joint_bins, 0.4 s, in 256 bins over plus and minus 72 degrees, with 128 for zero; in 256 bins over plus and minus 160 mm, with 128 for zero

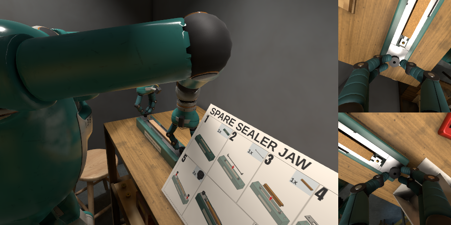R joints 104 42 -103 99 101 -63 115, 436 -68 82, 0 0 -100, 75 -66 0, 21, tips 0 -20 144, 12 21 146, -12 15 145. L joints 68 71 -65 120 -96 84 -85, 380 243 85, 0 0 -100, -85 -52 0, 21, tips 0 20 144, 12 -14 144, -12 -22 146. Torso joints 487. Base. Camera 182 -606 486, 31 85 -42, 94 -32 5

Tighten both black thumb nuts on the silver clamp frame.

124 129 133 128 125 124 40 50 128 127 128 128 127 128 128 132 129 126 127 130 127 128 129 218 59 128 130 129 128 126 129 128 128 128 128 128 128 128
